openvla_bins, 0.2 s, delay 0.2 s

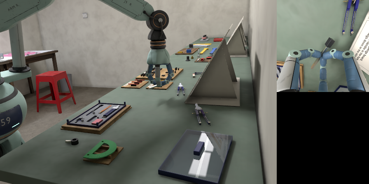R 85 -23 981, 6 96 27, 74 14 -66, 3, tips 0 -13 132, 7 5 131, -5 4 132. Base. Camera 316, -7 -96 -28

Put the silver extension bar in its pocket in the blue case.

91 130 111 121 113 134 0 128 128 128 128 128 128 128 128 128 128 128 128
